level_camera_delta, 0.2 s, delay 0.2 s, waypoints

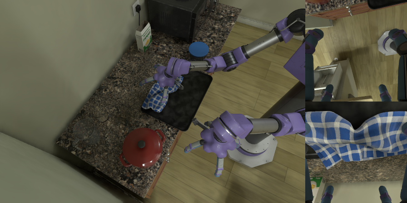R -33 1031 674, -36 90 25, -92 -31 -22, 195, tips 0 -132 166, 132 0 166, 0 110 179, -109 0 179. L 204 881 225, 0 100 0, -8 0 100, 195, tips 0 110 179, 110 0 179, 0 -110 179, -110 0 179. Camera 2029, -6 88 47, 100 6 0

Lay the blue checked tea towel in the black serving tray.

R499505500t500499500i500500499m500500500r500500500 L500500500
